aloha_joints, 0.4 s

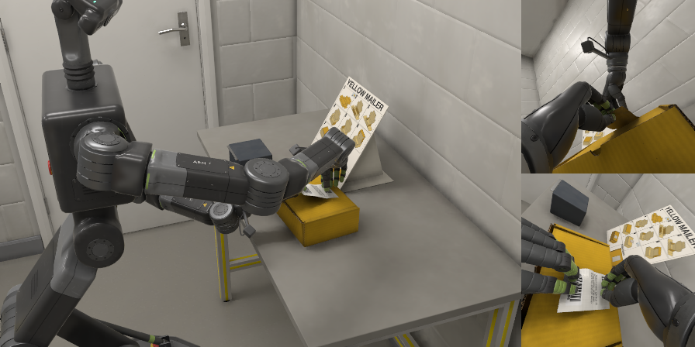R joints 76 17 -83 57 102 -51 -41, 595 -14 902, 2 5 -100, 33 94 5, 4, tips 15 37 124, 21 56 126, 4 56 125, -12 56 122, -28 58 109. L joints 15 -1 -52 82 -102 -59 100, 514 -27 918, 95 10 -31, -31 -3 -95, 0, tips 15 -40 125, 22 -51 126, 4 -52 124, -12 -47 121, -28 -49 109. Torso joints 325. Base. Camera 24 -1335 1802, 24 82 -51, 96 -29 -3
[0.254, -0.021, -0.905, 1.437, -1.775, -1.028, 1.746, 0.00, 0.015, -0.040, 0.125, 0.022, -0.051, 0.126, 0.004, -0.052, 0.124, -0.012, -0.047, 0.121, -0.028, -0.049, 0.109, 1.333, 0.303, -1.454, 0.993, 1.780, -0.893, -0.720, 0.04, 0.015, 0.037, 0.124, 0.021, 0.056, 0.126, 0.004, 0.056, 0.125, -0.012, 0.056, 0.122, -0.028, 0.058, 0.109, 0.325, 0.000, 0.000, 0.000]

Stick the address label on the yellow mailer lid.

[0.254, -0.021, -0.905, 1.437, -1.775, -1.028, 1.746, 0.00, 0.017, -0.050, 0.121, 0.020, -0.043, 0.123, 0.004, -0.048, 0.121, -0.013, -0.047, 0.121, -0.028, -0.049, 0.109, 1.318, 0.299, -1.452, 0.984, 1.776, -0.884, -0.732, 0.03, 0.015, 0.038, 0.124, 0.020, 0.056, 0.126, 0.005, 0.056, 0.125, -0.012, 0.056, 0.122, -0.028, 0.058, 0.109, 0.325, 0.000, 0.000, 0.000]
